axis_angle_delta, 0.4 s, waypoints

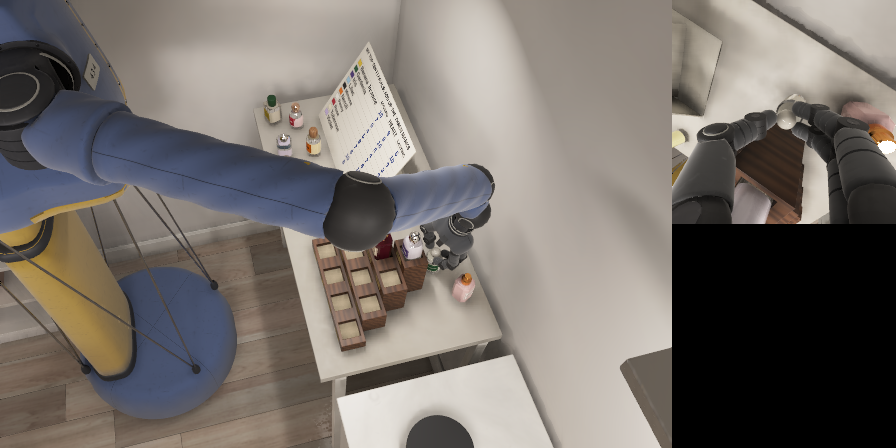R 850 -315 86, -9 24 -97, 44 -86 -26, 19, tips 0 -21 176, 15 20 178, -15 22 178. Base. Camera 383 -1058 1456, 14 54 -83, 97 -25 1

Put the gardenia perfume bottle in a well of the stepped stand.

position: 0.0 0.0 0.0; gripper: 0.0; thumb: 0.0 0.8 -0.2; index: 0.0 -0.6 -0.2; middle: 0.0 -0.6 -0.1
